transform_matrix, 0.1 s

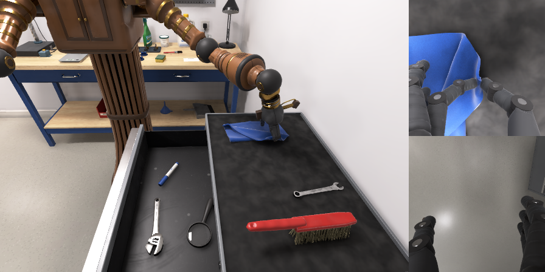R 700 -237 315, 0 0 -100, 0 100 0, 126, tips 0 -75 145, 23 74 147, 0 74 147, -23 74 147. L 523 737 205, -3 30 -95, 100 0 -3, 2, tips 0 13 144, 23 -77 145, 0 -6 143, -23 -82 144. Camera 1132 426 708, -77 6 -63, 6 100 2
right matrix: -1.000 0.000 -0.001 0.700 0.000 1.000 -0.001 -0.237 0.001 -0.001 -1.000 0.315; gripper: 0.126; thumb: 0.000 -0.075 0.145; index: 0.023 0.074 0.147; middle: 0.000 0.074 0.147; ring: -0.023 0.074 0.147
left matrix: 0.008 0.999 -0.032 0.523 0.953 0.002 0.302 0.737 0.302 -0.033 -0.953 0.205; gripper: 0.002; thumb: 0.000 0.013 0.144; index: 0.023 -0.077 0.145; middle: 0.000 -0.006 0.143; ring: -0.023 -0.082 0.144

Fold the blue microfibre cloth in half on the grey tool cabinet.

right matrix: -1.000 0.001 0.000 0.700 0.001 1.000 -0.001 -0.237 0.000 -0.001 -1.000 0.315
left matrix: -0.033 0.999 -0.024 0.505 0.944 0.039 0.328 0.745 0.329 -0.012 -0.944 0.234; gripper: 0.000; thumb: 0.000 0.003 0.139; index: 0.023 -0.076 0.146; middle: 0.000 0.006 0.138; ring: -0.023 -0.080 0.144
